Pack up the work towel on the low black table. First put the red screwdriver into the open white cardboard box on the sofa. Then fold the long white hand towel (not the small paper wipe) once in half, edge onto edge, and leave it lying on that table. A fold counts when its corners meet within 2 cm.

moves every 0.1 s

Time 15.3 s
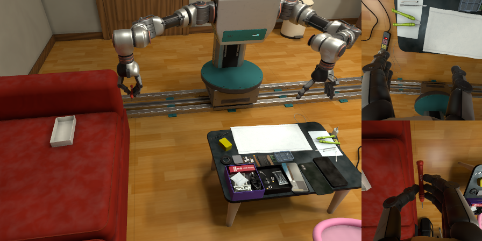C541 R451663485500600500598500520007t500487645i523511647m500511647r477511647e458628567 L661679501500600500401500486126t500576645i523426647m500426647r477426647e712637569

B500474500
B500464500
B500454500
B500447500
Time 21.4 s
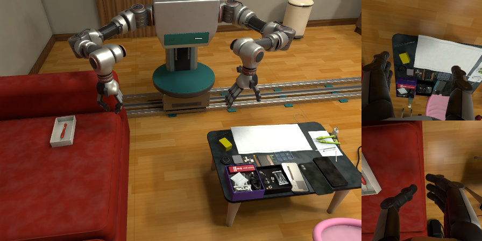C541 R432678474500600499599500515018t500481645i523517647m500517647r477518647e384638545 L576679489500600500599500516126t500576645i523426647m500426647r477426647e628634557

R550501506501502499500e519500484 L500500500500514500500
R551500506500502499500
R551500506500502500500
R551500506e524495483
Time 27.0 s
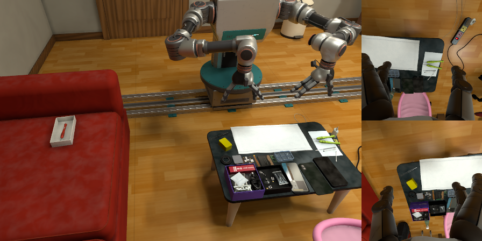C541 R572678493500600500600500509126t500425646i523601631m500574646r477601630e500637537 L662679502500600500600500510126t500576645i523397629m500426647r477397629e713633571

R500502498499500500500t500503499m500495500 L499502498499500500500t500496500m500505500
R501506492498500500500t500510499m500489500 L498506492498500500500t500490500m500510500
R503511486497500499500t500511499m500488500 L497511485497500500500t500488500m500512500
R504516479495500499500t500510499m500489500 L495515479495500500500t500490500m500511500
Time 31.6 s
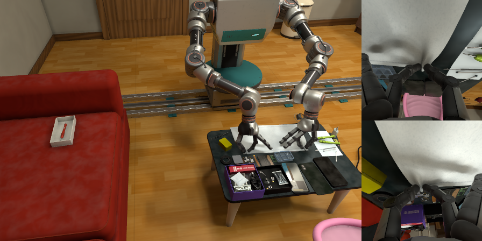C541 R583727459506595469600497509004t500487645i523602629m500509647r477603629e522660539 L652727465499595469600503507003t500513645i523397629m500492647r477397629e683658562

Rt500505500m500494500 Lt500498499m500505498
Rt500502499m500498499 Lt500493497i500503502m500510495r500503502
R500503500500500500500t500506498i500499501m500492497r500499501 L501503500500500500500t500490496i500506505m500515493r500506505
R500499501498500500500t500510496i500496504m500487494r500494505 L501498501498500500500t500489495i500506505m500517492r500506505
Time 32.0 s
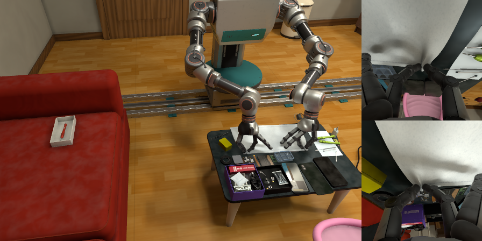C541 R583727459506595469600497509003t500488646i523602630m500508647r477602629e522660539 L652727465499595468600503507002t500512645i523401632m500492647r477401632e684658562

R500492503495500499500t500512495i500494505m500484492 L500491503495500500500t500489496i500506505r500506505
R499483506493500499500i500493506m500484493r500494505 L499483507493500500500i500506505r500506505
R498476510493500499500i500492506r500494505 L500477510493500499500i500507505r500507505e528493509
R498475514493500500500i500494504r500494505 L501476514493500500500i500507504r500507504
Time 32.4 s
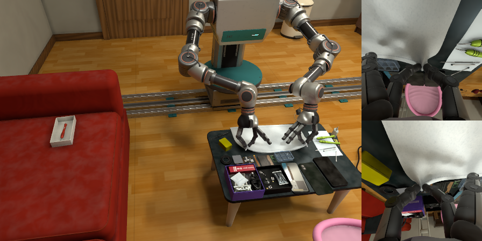C541 R583719462507591459599497510002t500488646i523593637m500508647r477595635e514660540 L652719468500591459600503507002t500512645i523408638m500492647r477408638e694657565

R497477518492500500500r500493505 L501477518492500500500i500507504r500507504
R497482522492500499500i500495503r500493504e474498506 L501482523492500500500i500507504r500507504
R497487526492500499500i500494503r500496503 L501487526492500500500i500507504r500507504
R496493528491500500500i500494504r500495503 L502494528492500499500i500507504r500507504
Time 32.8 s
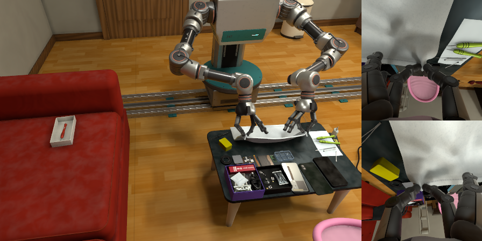C541 R581711472508585448599497510002t500488646i523586641m500508647r477589640e502659542 L652711478501585447600503507002t500512645i523416642m500492647r477416642e707657572

R496500529491500500500i500494503r500495503 L502500529492500499500i500507503r500507503
R496507529492500499500i500495502r500498501 L501507528492500500500
R497511527492500499500i500498501r500498501 L501511527492500500500
R497514525493500500500i500497501r500498501 L501514525492500499500
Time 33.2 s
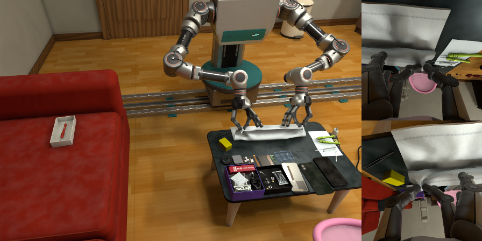C541 R579714485509577437599497510002t500488646i523582644m500508647r477585642e494665548 L652714491502577437600503506002t500512645i523422645m500492647r477422645e716663582

R497515522493500500500i500497501 L501515522492500499500
R497513516493500500500i500497501r500498501 L501513516493500500500
R498509511494500500500i500498501r500498501 L501509510494500500500
R499505506 L501505505
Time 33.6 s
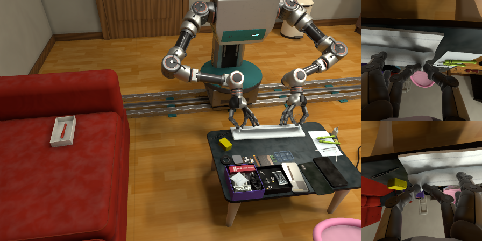C541 R578719491509571430599497511002t500488646i523578645m500508647r477582643e491671553 L653719497502571430600503506002t500512645i523422645m500492647r477422645e719669589

R499502501499500500500
Rr500499500
R500500500
Rt500510496 Lt500490496m500516493
Rt500503498i500507497m500494496r500505497 Lt500498498i500493497m500507496r500493497
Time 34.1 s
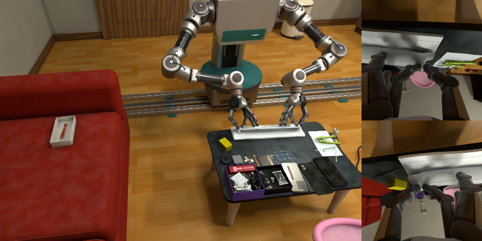C541 R578719491509571430599497511002t500488646i523578645m500508647r477581644e491672553 L653719497502571429600503506002t500512645i523422645m500492648r477422645e719670589

Rt500488499i500515491m500511499r500514492 Lt500512500i500486493m500489499r500486493
Rt500478499i500523485m500523499r500514492 Lt500521499i500482489m500477499r500482489
Rt500476500m500525500r500513491 Lt500523500m500474500
Rt500484500i500512491m500518500r500508493 Lt500516500i500487491m500481500r500487491
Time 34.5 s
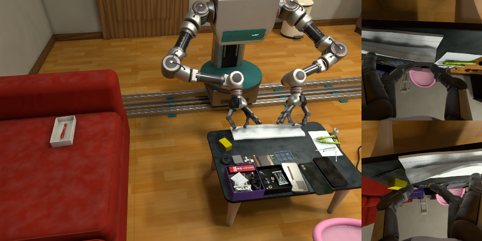C541 R578719491509571430599497511041t500470645i523599632m500529647r477596635e491672553 L653719497502571429600503506040t500530645i523405635m500472647r477405635e719670589

Rm500508500r500507494 Lt500508500i500491493m500492500r500491493
Li500494496r500494496
Rr500507494
Rr500503497 Li500499499r500499499
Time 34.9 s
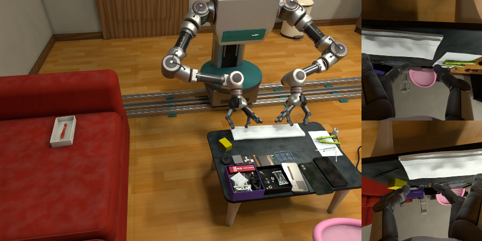C541 R578719491509571430599497511050t500465645i523602630m500533647r477602630e491672553 L653719497502571429600503506050t500535645i523398629m500467647r477398629e719670589

hold
R498500500 L501500500
R497500500 L503500500
R496500499 L504500500
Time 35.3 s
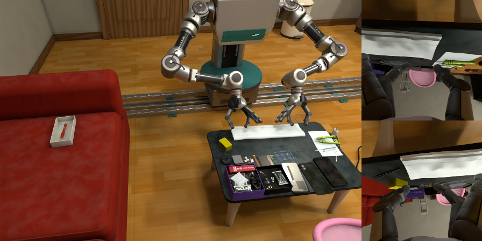C541 R577719491509571430599497511050t500465645i523602630m500533647r477602629e490671553 L653719497502571429600503506050t500535645i523398629m500467647r477398629e719670590

R496500500 L504500501
R496497504504500500500 L503497504504500500500e504491498
R497493508508500500500 L503493509508500500500
R497486513510500501500e495485494 L503486514510500500500
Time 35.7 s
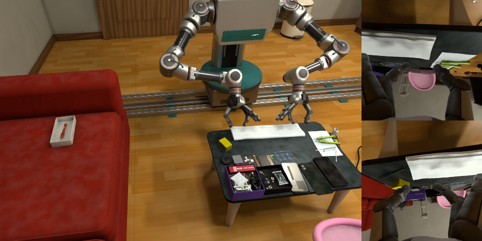C541 R576717494509576436599497511050t500465645i523602630m500533647r477602629e488669553 L655717500502576435600502506050t500535645i523398629m500467647r477398629e721666589

R495480517511500501500e495481493 L503480517511500501500
R493471517511500501500 L503470518512500501500
R493463515512500501500 L505463517512500500500
R494461511512500501500 L505461511512500501500
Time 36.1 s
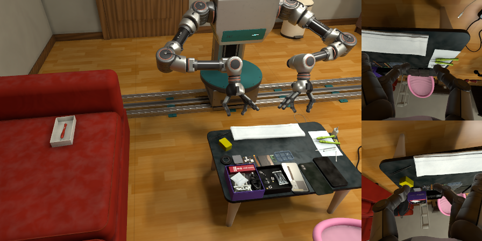C541 R573705500508585447599497510050t500465645i523602630m500533647r477602629e485660550 L656705507501585447600503506050t500535645i523398629m500467647r477398629e725657588

R495463506512500501500 L505463506512500501500
R496470502511500501500 L504470503511500500500
R497477500510501501500 L502477501509500500500
R499487500 L501487500506500500500
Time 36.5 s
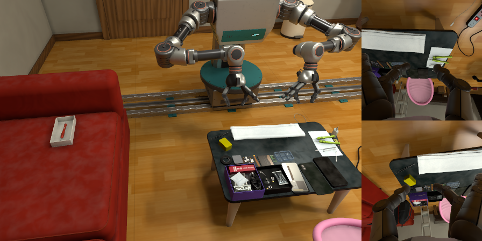C541 R571691502507592462600497509050t500465645i523602630m500533647r477602629e485651547 L658691509500592461600503506050t500535645i523398629m500467647r477398629e726647585

R500495500502500500500
R500500500
hold
hold
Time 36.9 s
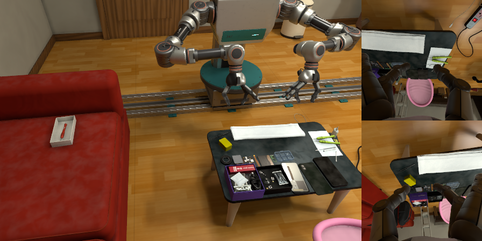C541 R571691502507593463599496509050t500465645i523602630m500533647r477602629e486651547 L658691509500593463600503506050t500535645i523398629m500467647r477398629e725646584

hold
hold
hold
hold
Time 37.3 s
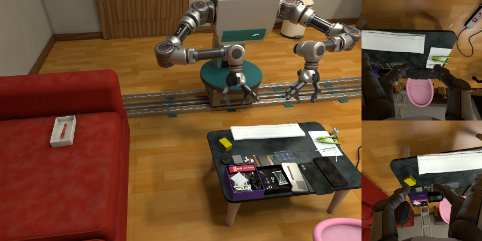C541 R571691502507593463599496509050t500465645i523602630m500533647r477602629e486651547 L658691509500593462600503507050t500535645i523398629m500467647r477398629e725646584

hold
hold
hold
hold
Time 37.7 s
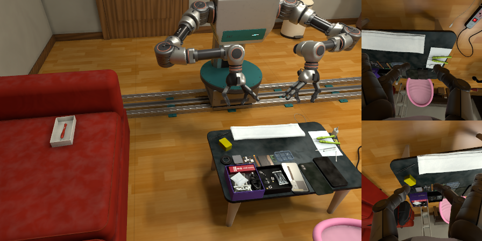C541 R571691502507593463599496509050t500465645i523602630m500533647r477602629e486651547 L658691509500593462600503507050t500535645i523398629m500467647r477398629e725646584

done
